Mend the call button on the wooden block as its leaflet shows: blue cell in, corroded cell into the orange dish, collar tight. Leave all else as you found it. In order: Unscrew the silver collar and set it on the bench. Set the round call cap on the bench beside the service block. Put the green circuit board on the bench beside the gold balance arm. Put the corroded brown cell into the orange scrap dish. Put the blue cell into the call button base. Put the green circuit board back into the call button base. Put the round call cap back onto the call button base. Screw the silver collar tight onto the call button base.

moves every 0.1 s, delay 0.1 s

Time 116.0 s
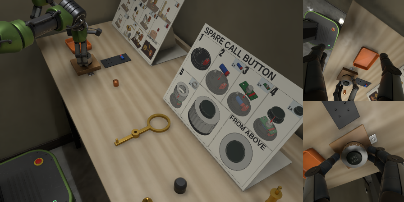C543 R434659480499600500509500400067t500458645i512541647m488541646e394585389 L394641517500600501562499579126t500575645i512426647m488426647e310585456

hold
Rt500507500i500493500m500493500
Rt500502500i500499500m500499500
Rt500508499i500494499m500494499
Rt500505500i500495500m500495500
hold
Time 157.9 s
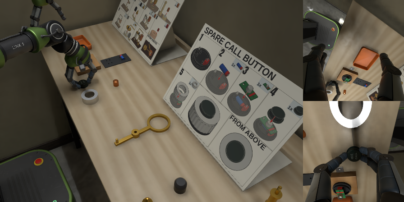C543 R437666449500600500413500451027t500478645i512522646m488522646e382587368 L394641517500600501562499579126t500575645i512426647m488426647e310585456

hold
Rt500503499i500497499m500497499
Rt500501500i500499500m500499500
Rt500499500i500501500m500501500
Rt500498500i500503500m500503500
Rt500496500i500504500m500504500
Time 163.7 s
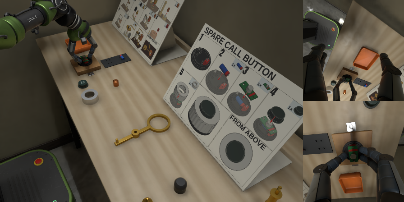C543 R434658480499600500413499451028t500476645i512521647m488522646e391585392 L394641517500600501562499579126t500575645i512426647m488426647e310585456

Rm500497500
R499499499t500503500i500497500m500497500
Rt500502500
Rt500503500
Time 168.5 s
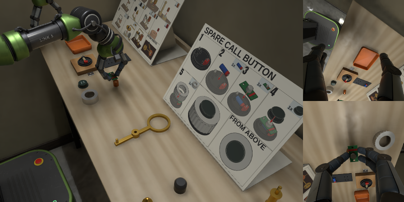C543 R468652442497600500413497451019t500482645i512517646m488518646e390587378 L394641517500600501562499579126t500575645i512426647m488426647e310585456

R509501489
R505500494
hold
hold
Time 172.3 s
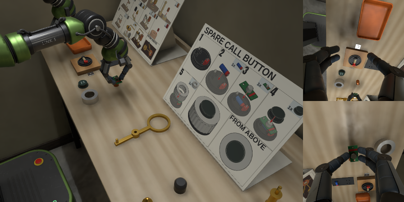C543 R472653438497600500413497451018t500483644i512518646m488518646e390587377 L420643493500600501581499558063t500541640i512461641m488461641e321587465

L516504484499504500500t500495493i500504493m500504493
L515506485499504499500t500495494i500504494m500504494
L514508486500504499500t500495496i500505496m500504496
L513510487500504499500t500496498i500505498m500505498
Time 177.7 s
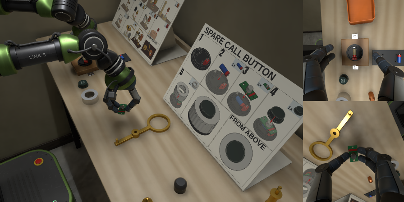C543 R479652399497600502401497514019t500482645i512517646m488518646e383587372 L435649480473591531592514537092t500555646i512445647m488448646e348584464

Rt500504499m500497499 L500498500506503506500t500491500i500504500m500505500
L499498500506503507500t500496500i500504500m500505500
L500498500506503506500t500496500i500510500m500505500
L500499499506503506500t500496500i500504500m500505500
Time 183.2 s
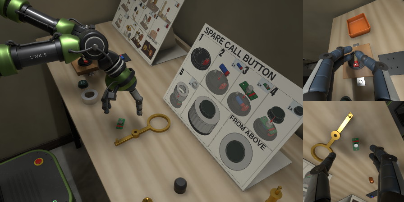C543 R480652399497600501401497515098t500439650i512554652m488554652e383587373 L435654479452559565588537530007t500513645i512489646m488488646e372574456

Rm500514496
Rt500495498i500509497
hold
L498501500
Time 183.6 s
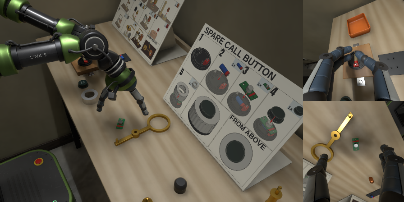C543 R480652399497600501401497515126t500426646i512573647m488573647e383587373 L435654479452559565588537530007t500513645i512489646m488488646e372574456

L498502500
L498503500
L499504500
L499505500
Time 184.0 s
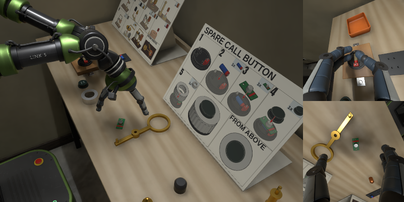C543 R480652399497600501401497515126t500425646i512574647m488574647e383587373 L435655479452559565588537530007t500513645i512489646m488488646e372574456

L499505500
L498505500
L498505500
L498505500
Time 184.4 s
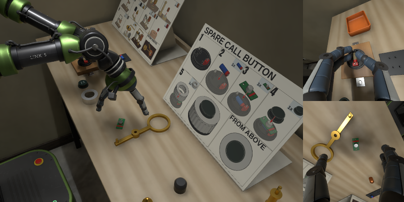C543 R480652399497600501401497515126t500425646i512574647m488574647e383587373 L435657479452559565588537530007t500513645i512489646m488488646e374572455

L498504500
L498504500
hold
hold
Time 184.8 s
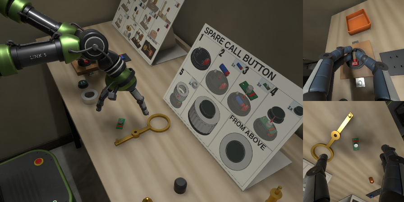C543 R480652399497600501401497515126t500425646i512574647m488574647e383587373 L435659479452559565588537530007t500513645i512489646m488488646e376571455

L499500500
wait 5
L500499500
hold
L500500500
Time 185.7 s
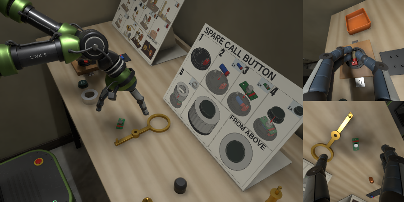C543 R480652399497600501401497515126t500425646i512574647m488574647e383587373 L435659479452559565588537530007t500513645i512489646m488488646e377571454

hold
hold
L498500501
L498501501
hold
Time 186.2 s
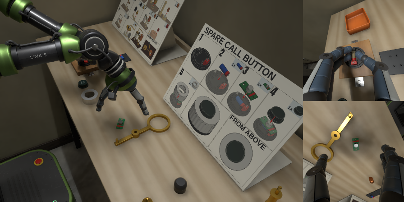C543 R480652399497600501401497515126t500425646i512574647m488574647e383587373 L435660479452559565588537530007t500513645i512489646m488488646e377570454

L499499500
L498499500
hold
hold
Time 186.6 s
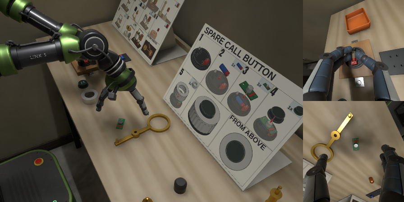C543 R480652399497600501401497515126t500425646i512574647m488574647e383587373 L435660479452559565588537530007t500513645i512489646m488488646e377570454

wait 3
Lt500495500i500504500m500504500
hold
Lt500495500i500505500m500505500
Lt500501500i500505500m500499500
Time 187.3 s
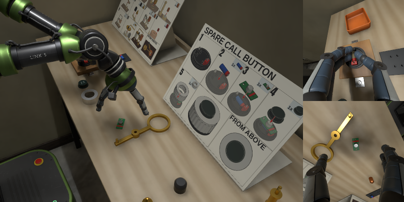C543 R480652399497600501401497515126t500425646i512574647m488574647e383587373 L435660479452559565588537530002t500510646i512491646m488490647e377570454

Lt500498499i500501500m500502499
Lt500497498i500500499m500503498
Lt500496499i500500499m500504499
hold
hold
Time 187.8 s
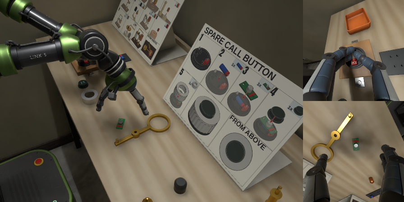C543 R480652399497600501401497515126t500425646i512574647m488574647e383587373 L435660479452559565588537530000t500507645i512494646m488491647e377570454

hold
Lt500498499
L499498501
L499497501
L499496501
L498495500
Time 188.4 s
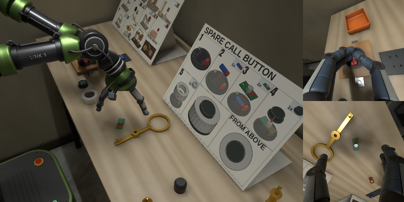C543 R480652399497600501401497515126t500425646i512574647m488574647e383587373 L435659479452559565588537530000t500506644i512494646m488492647e377571454

L499495500
L499495500
Lt500499500
hold
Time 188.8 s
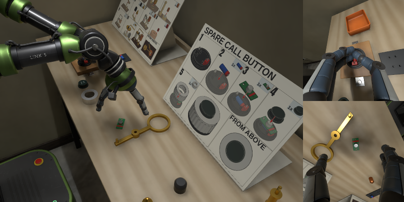C543 R480652399497600501401497515126t500425646i512574647m488574647e383587373 L435658479452559565588537530000t500506644i512494646m488494646e375572455

hold
Li500501500
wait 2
L499500500499501501500t500502500i500499500m500499500
L498500500499503502500t500505501i500496501m500497501
L498501500498504503500t500505501
L498501500498505503500
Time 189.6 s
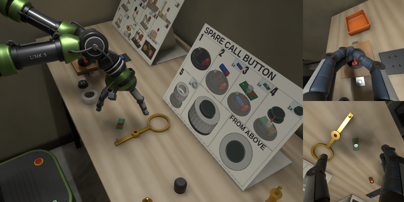C543 R480652399497600501401497515126t500425646i512574647m488574647e383587373 L435658479452559565588538529000t500507645i512493646m488493646e375572455

L499501500498505503500
L499502500498505504500i500499500m500499500
L499502499498505504500
L499501499498505504500
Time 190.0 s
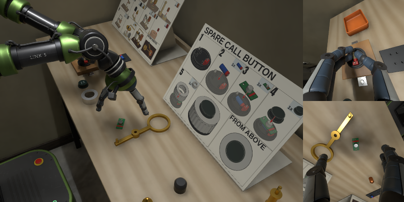C543 R480652399497600501401497515126t500425646i512574647m488574647e383587373 L435659479454558567587544522003t500511645i512490647m488491647e374573455

L499500500498504503500
L499500500498503502500
hold
hold
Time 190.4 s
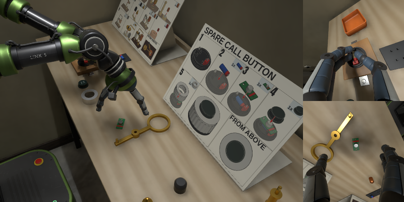C543 R480652399497600501401497515126t500425646i512574647m488574647e383587373 L435659479455558568587547517003t500511646i512490647m488490647e373573455

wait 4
L498500501
hold
L498501501
hold
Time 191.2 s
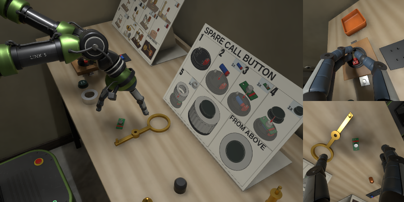C543 R480652399497600501401497515126t500425646i512574647m488574647e383587373 L435659479455558568587547517003t500511646i512490647m488490647e373573455

L499501500
L499501500
L498501500
L498501500
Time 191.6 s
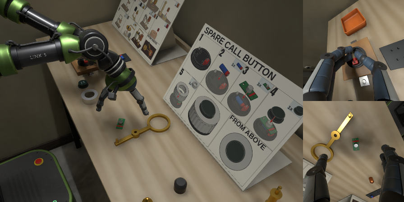C543 R480652399497600501401497515126t500425646i512574647m488574647e383587373 L435660479455558568587547517003t500510645i512490647m488490647e374573455

L498502500t500501500
L499499500
hold
Lt500502501
hold
Lt500502501
hold
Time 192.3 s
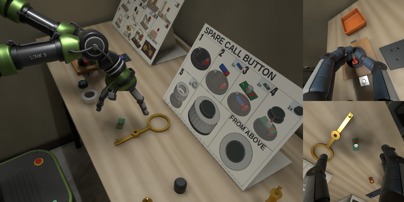C543 R480652399497600501401497515126t500425646i512574647m488574647e383587373 L435660479455558568587547517004t500511646i512490647m488490647e374573455

hold
L499500501500500499500
L499500500501500498500
hold
L498500500501500498500
L498500500501500497500t500502500
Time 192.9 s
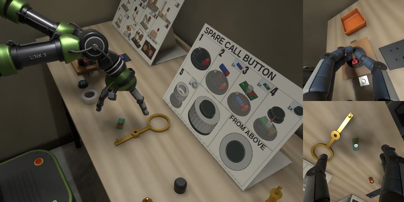C543 R480652399497600501401497515126t500425646i512574647m488574647e383587373 L435660479456558568587546517003t500511646i512490647m488490647e373573455

hold
L499500500501500498500
L499500500
L499500500501500499500
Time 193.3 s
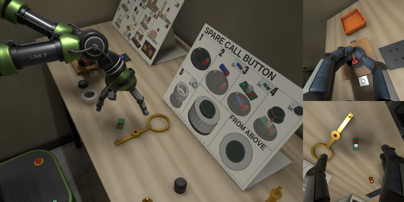C543 R480652399497600501401497515126t500425646i512574647m488574647e383587373 L435660479458559569588543518004t500511645i512490647m488490647e372574455

Lt500502501
hold
hold
Lt500496501i500505500m500506500
Lt500496500
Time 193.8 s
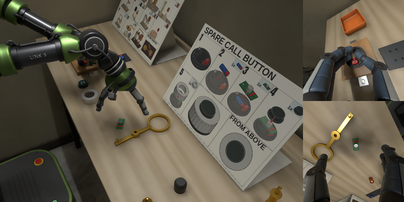C543 R480652399497600501401497515126t500425646i512574647m488574647e383587373 L435660479458558569589542518004t500511645i512490647m488490647e372574455

Lt500499500i500503500m500502500
Lt500497498i500501499m500504497
Lt500494497i500502498m500507496
hold
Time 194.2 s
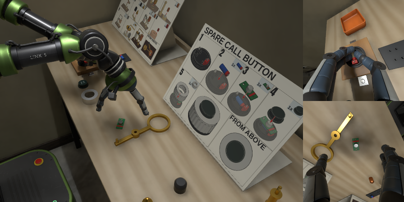C543 R480652399497600501401497515126t500425646i512574647m488574647e383587373 L435660478458558569589542518000t500509646i512494647m488491648e372574455

Lt500494498i500503499m500508497
hold
Lt500495498m500507498
hold
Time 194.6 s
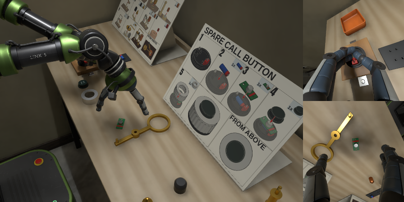C543 R480652399497600501401497515126t500425646i512574647m488574647e383587373 L435660479458558569589542518000t500507645i512497645m488491647e372574455

hold
L499499500
L499498500
hold
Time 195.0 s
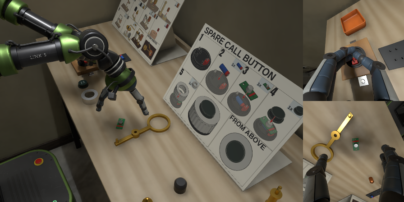C543 R480652399497600501401497515126t500425646i512574647m488574647e383587373 L435660479458558569589542518000t500506644i512497645m488492647e372574455

L499497501
hold
Lt500496498
Li500502499
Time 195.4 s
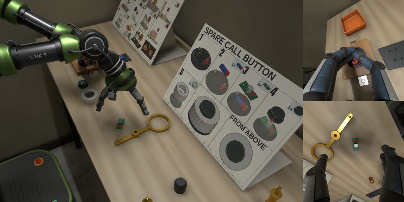C543 R480652399497600501401497515126t500425646i512574647m488574647e383587373 L435659479458558569589542518000t500506644i512496645m488493647e371574455

hold
Lm500505498
hold
Lt500498500i500501500m500503499
Lt500501500i500501500m500501500
Lt500502500i500498500m500498500
Lt500503500i500497500m500497500
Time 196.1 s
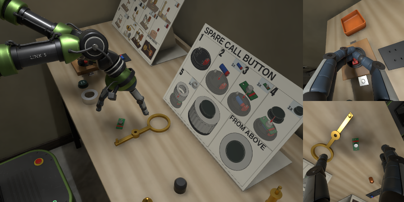C543 R480652399497600501401497515126t500425646i512574647m488574647e383587373 L435659479458558569589542518000t500506644i512496646m488493647e371574455

Lm500497500
Lt500501500
Lt500501500i500497500m500498499
Lt500502501i500497501m500499500
L498500500t500503501i500497501m500499500
hold
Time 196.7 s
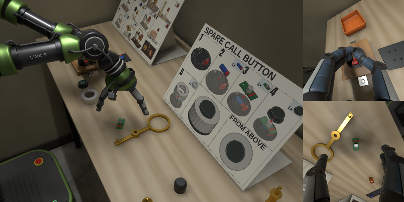C543 R480652399497600501401497515126t500425646i512574647m488574647e383587373 L435659479458558569589542518001t500509644i512492646m488490647e371574455

L498500500501499499500
L499500501i500499500
L499501501501498498500
L499501500
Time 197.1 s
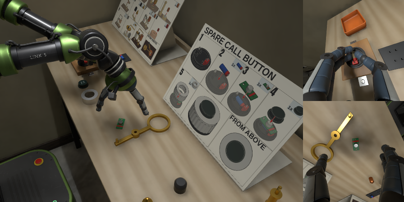C543 R480652399497600501401497515126t500425646i512574647m488574647e383587373 L435659479458558570589542519004t500511645i512490646m488489647e372574455

L499501500501498498500
L499501500t500501500
L498501501501498498500
L498501501
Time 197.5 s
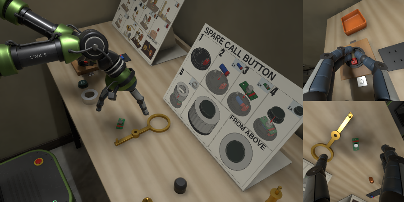C543 R480652399497600501401497515126t500425646i512574647m488574647e383587373 L435660479458558569589540521004t500511645i512490646m488489647e373573455

L498501501
Lt500502501
hold
hold
Lt500497501i500505500m500506500
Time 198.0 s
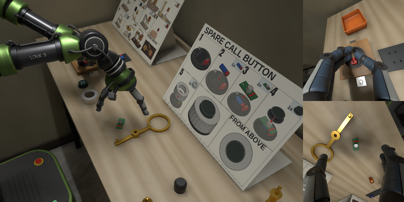C543 R480652399497600501401497515126t500425646i512574647m488574647e383587373 L435660479458559569590538523004t500510645i512490646m488489647e373573455

hold
Lt500501500i500505500m500501499
Lt500499499i500500499m500504498
Lt500495497i500502498m500506497
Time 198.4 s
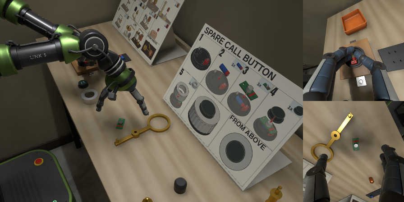C543 R480652399497600501401497515126t500425646i512574647m488574647e383587373 L435660479457558569589539523001t500510645i512494647m488490647e373573455

Lt500493497i500502498m500507497
Lt500495498m500508497
hold
Lt500497499
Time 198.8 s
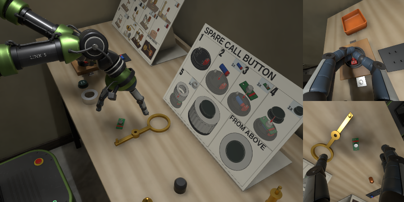C543 R480652399497600501401497515126t500425646i512574647m488574647e383587373 L435660479457558569589539523000t500506644i512495645m488490647e373573455

hold
hold
Lt500499500m500506498
Li500499500m500505498
Lt500500501i500499501
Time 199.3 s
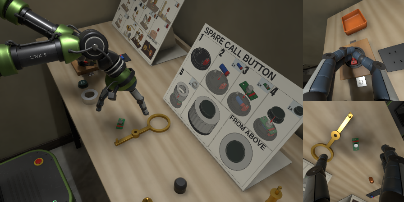C543 R480652399497600501401497515126t500425646i512574647m488574647e383587373 L435660479457558569589539523000t500506644i512495645m488490647e374573455

Lm500504499
Lt500501500i500499501
hold
Lt500501500
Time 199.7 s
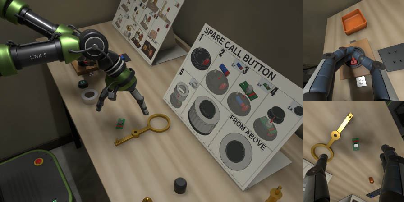C543 R480652399497600501401497515126t500425646i512574647m488574647e383587373 L435660479457558569589539522000t500507644i512494646m488490647e374573455

hold
Li500499500
L498500501
L498499501
L498498501
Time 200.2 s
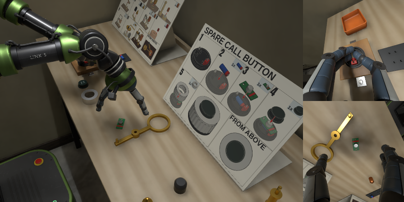C543 R480652399497600501401497515126t500425646i512574647m488574647e383587373 L435660479457558569589539523000t500507644i512493646m488490647e373573455

L498497501m500503499
hold
hold
L499498500
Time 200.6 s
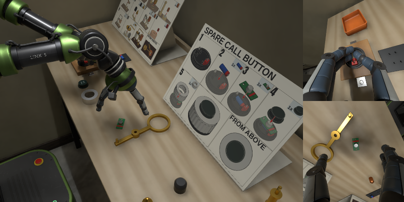C543 R480652399497600501401497515126t500425646i512574647m488574647e383587373 L435659479457558569589539523000t500508645i512493646m488491647e372574455

hold
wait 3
L499498501
Lt500501500i500499500
L498497500t500503501i500498501m500499500
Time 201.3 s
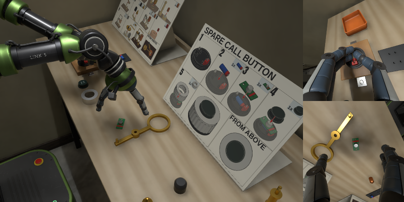C543 R480652399497600501401497515126t500425646i512574647m488574647e383587373 L435659479457558569589539522000t500508645i512493646m488492647e372574455

L498496500499499498500i500497501m500498500
L498495500497498497500t500503501
L498495501494496494500i500498500
L498495501491494492500t500502500m500498500
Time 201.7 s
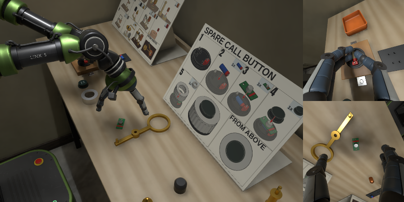C543 R480652399497600501401497515126t500425646i512574647m488574647e383587373 L435658479458560568590537523003t500510645i512491647m488490647e370575456

L499495502489493490500i500499500m500499500
L499495502487492489500i500499500m500499500
L498495502486492488500m500499500
L498495502486491488500t500501500i500499500
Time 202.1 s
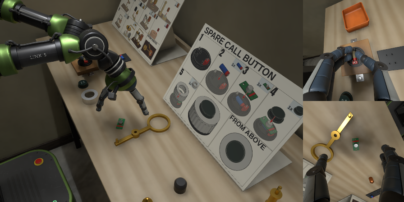C543 R480652399497600501401497515126t500425646i512574647m488574647e383587373 L435657479460572556592531526006t500512645i512489647m488489647e363579459

L498495502487491488500
L498495502487491488500t500501500i500499500m500499500
L498495502486492487500i500499500
L497495502486492487500t500501500i500499500m500499500
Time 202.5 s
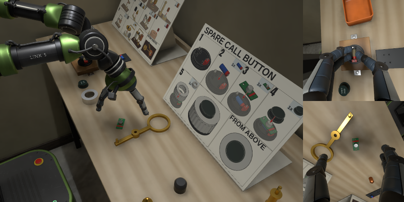C543 R480652399497600501401497515126t500425646i512574647m488574647e383587373 L435655479467586539592522531008t500513645i512488647m488488647e355582463

L496495502486491488500i500499500m500499500
L496496502487491488500t500501500i500499500m500499500
L496496502487491488500i500499500m500499500
L496496502487492488500
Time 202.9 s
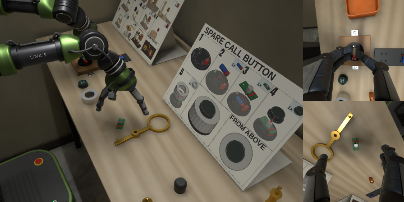C543 R480652399497600501401497515126t500425646i512574647m488574647e383587373 L435654479477595521592514538010t500514645i512487647m488487647e346585466

L496496502487492488500
L496497502488493489500t500501500i500499500m500499500
L497498502491494492500
L498499501494496494500
